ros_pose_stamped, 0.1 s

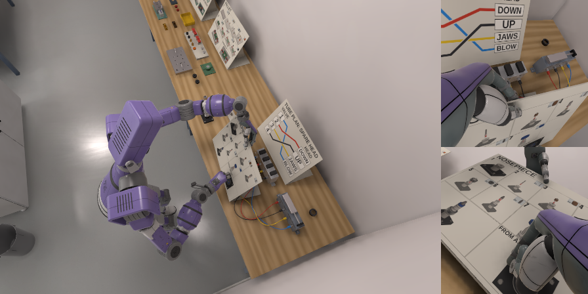R 481 -19 77, 57 30 -77, 67 36 64, 0, tips 21 44 80, 17 48 125, 6 44 75, -10 40 66. L 606 56 269, -46 -67 -58, -85 14 51, 0, tips 18 -51 122, 22 -64 124, 5 -63 122, -11 -61 120. Base. Camera 293 -533 1514, 13 44 -89, 97 -24 2
right_pose: {position: {x: 0.4807, y: -0.0193, z: 0.0771}, orientation: {x: 0.482, y: 0.806, z: 0.294, w: 0.176}}
right_gripper: {position: 0.0000}
right_thumb: {thumb_x: 0.0209, thumb_y: 0.0438, thumb_z: 0.0803}
right_index: {index_x: 0.0172, index_y: 0.0481, index_z: 0.1245}
right_middle: {middle_x: 0.0059, middle_y: 0.0438, middle_z: 0.0748}
right_ring: {ring_x: -0.0101, ring_y: 0.0404, ring_z: 0.0662}
left_pose: {position: {x: 0.6057, y: 0.0556, z: 0.2689}, orientation: {x: 0.654, y: -0.604, z: 0.064, w: 0.452}}
left_gripper: {position: 0.0000}
left_thumb: {thumb_x: 0.0175, thumb_y: -0.0513, thumb_z: 0.1220}
left_index: {index_x: 0.0223, index_y: -0.0637, index_z: 0.1244}
left_middle: {middle_x: 0.0047, middle_y: -0.0626, middle_z: 0.1220}
left_ring: {ring_x: -0.0112, ring_y: -0.0609, ring_z: 0.1205}
base: {forward: 0.0000, left: 0.0000, turn_left: 0.000}

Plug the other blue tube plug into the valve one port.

right_pose: {position: {x: 0.4890, y: -0.0217, z: 0.0741}, orientation: {x: 0.483, y: 0.806, z: 0.294, w: 0.176}}
right_thumb: {thumb_x: 0.0209, thumb_y: 0.0437, thumb_z: 0.0800}
right_index: {index_x: 0.0172, index_y: 0.0482, index_z: 0.1245}
right_middle: {middle_x: 0.0059, middle_y: 0.0438, middle_z: 0.0747}
right_ring: {ring_x: -0.0102, ring_y: 0.0401, ring_z: 0.0669}
left_pose: {position: {x: 0.6071, y: 0.0549, z: 0.2680}, orientation: {x: 0.654, y: -0.601, z: 0.069, w: 0.453}}
left_thumb: {thumb_x: 0.0197, thumb_y: -0.0814, thumb_z: 0.1027}
left_index: {index_x: 0.0202, index_y: -0.0407, index_z: 0.1144}
left_middle: {middle_x: 0.0048, middle_y: -0.0574, middle_z: 0.1199}
left_ring: {ring_x: -0.0110, ring_y: -0.0579, ring_z: 0.1195}
base: {forward: -0.0001, left: 0.0000, turn_left: 0.000}
